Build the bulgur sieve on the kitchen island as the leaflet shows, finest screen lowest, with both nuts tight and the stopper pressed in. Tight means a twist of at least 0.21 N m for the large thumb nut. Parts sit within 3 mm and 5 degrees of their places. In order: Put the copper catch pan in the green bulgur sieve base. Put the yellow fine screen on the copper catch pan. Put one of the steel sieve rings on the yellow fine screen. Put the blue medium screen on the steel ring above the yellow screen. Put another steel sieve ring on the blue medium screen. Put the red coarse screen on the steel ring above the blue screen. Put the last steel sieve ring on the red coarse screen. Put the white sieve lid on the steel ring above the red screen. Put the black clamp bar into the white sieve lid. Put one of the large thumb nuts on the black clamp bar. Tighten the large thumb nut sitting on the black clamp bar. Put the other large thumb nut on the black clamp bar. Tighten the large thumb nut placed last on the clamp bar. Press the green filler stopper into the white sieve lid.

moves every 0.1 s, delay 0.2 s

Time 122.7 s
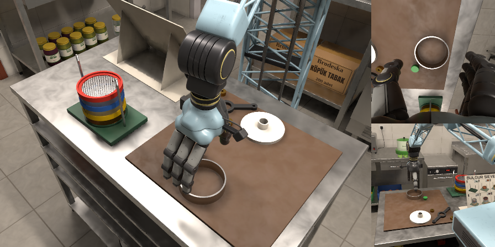C544 R510651374500600500432500427150t500412676i530585678m500585678r470585678e560517457

R500509501
R501506500
hold
R500501500
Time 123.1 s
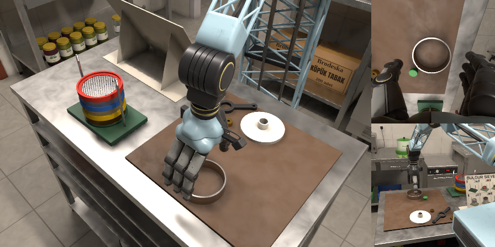C544 R510656374500600500432500427150t500412676i530585678m500585678r470585678e560521455

hold
hold
R500504501
R500509501
R500516501
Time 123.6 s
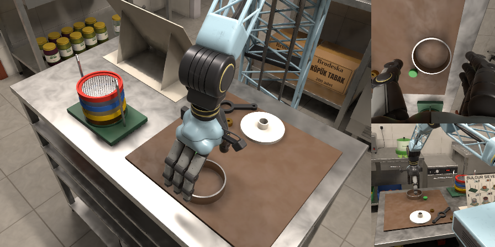C544 R510657374500600500432500427150t500412676i530585678m500585678r470585678e560522455

R500520500
R500521500
R500519500
R500516500500501500500
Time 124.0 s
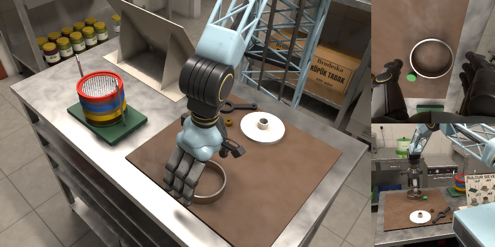C544 R510664374500600500432500427150t500412676i530585678m500585678r470585678e559525454

R500514501
R500510501500500500500
R500505500
hold
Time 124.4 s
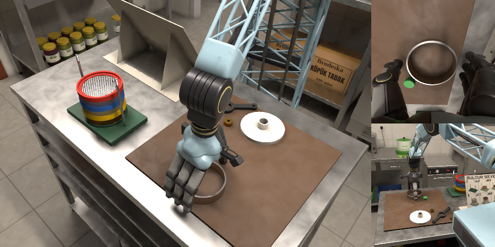C544 R510670374500600500431500428150t500412676i530585678m500585678r470585678e558530452

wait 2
Rt500504500i500496500m500496500r500497500
Rt500505500i500495500m500494500r500495500
Ri500495500
Rt500503500i500495500m500495500r500496500
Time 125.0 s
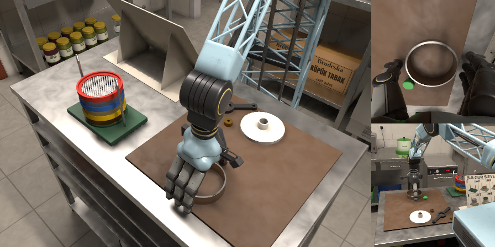C544 R510671374500600500431500427148t500413676i530584678m500584678r470585678e558531452

Rt500503500i500495500m500495500r500496500
Ri500495500m500495500r500496500
Rt500503500i500495500m500495500r500496500
Rt500503500i500495500m500495500r500496500
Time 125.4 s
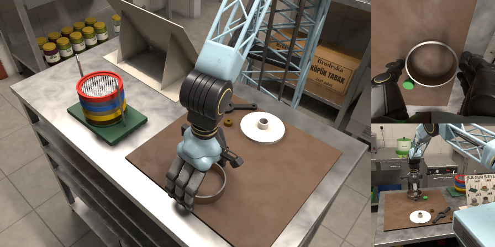C544 R510671374500600500431500427134t500419676i530576678m500576678r470577678e558531452

Rt500504500i500495500m500495500r500496500
Rt500504499i500495500m500494500r500496500
Rt500504499i500495500m500494500r500496500
Rt500504500i500495500m500499500r500496500
Rt500499500i500495500r500496500
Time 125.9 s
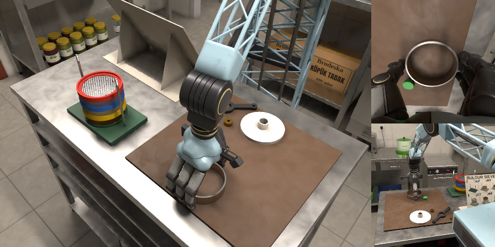C544 R510671374500600500431500427123t500423676i530569678m500569678r470572678e558531452

Ri500495500r500495500
Ri500495500r500495500
Ri500495500r500495500
Ri500495500r500495500
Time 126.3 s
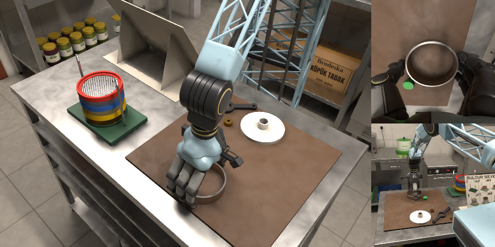C544 R510671374500600500431500427123t500423676i530564678m500569678r470567678e558531452

Ri500495500r500495500
Ri500499500r500495500
Rr500495500
Rt500507500i500499500m500499500r500499500
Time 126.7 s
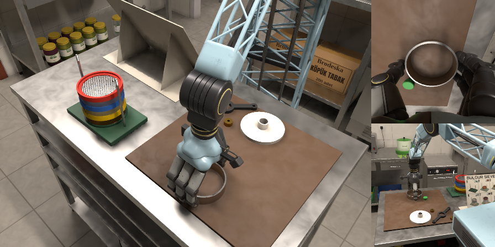C544 R510671374500600500431500427124t500422676i530559678m500569678r470561678e558531452

Rt500513501i500496500m500496501r500498500
Rt500518501i500493500m500493501r500495500
Rt500519502i500490500m500491501r500491500
Ri500489500m500490501r500490500
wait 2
R500495500m500491501
R500489500
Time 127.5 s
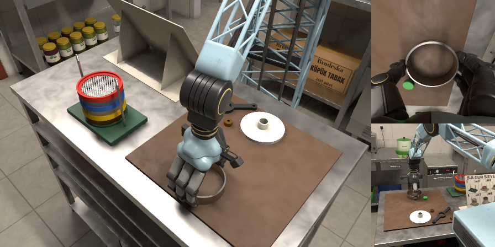C544 R510671374500600500431500427119t500426675i530560678m500568678r470561678e558531452

R500480500
R500474501
R499468501
R498463502
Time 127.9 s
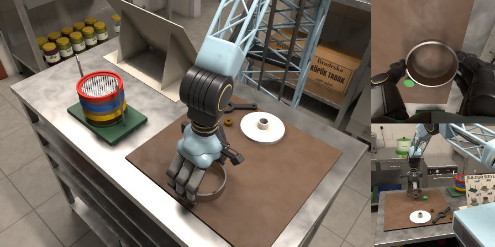C544 R510667374500600500431500427119t500426675i530559678m500568678r470561678e558528453

R495459504
R491458507
R485463514501502500500
R480467518501503500500
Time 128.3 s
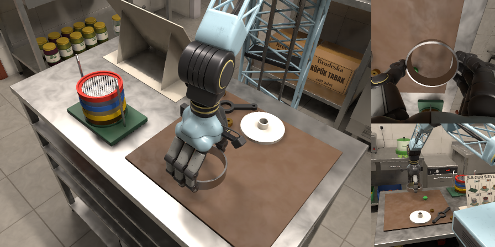C544 R509653374500600499431499427119t500426675i530559678m500568678r470561678e560519456

R475472524500503499500
R471473527500503499500e490478516
R468474530501503500500
R468474529501503500500
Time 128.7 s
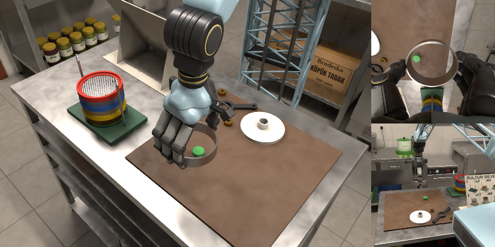C544 R502640381500600499429500429119t500426675i530559678m500568678r470561678e557508462

R468474529500503500500
R466475529500503500500
R467474528500503500500
R467475526501504500500
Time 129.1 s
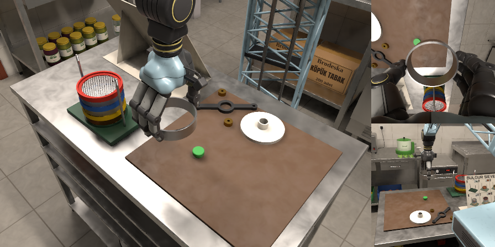C544 R489630393500600499426500432119t500426675i530559678m500568678r470561678e553500469

R466477528501504500500
R466480530501503500500
R465483531500502500500
R466487532500502500500
